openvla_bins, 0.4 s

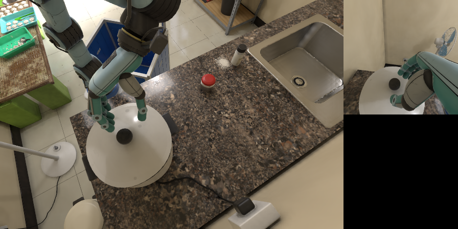R -111 12 394, 14 76 63, -95 27 -12, 57, tips 18 20 148, 25 94 149, 5 94 149, -14 93 145, -33 96 130. Camera 649, -3 -41 -91

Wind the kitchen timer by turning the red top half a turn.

163 92 147 128 105 75 141 128 126 128 128 131 128 128 130 128 128 130 128 128 130 128
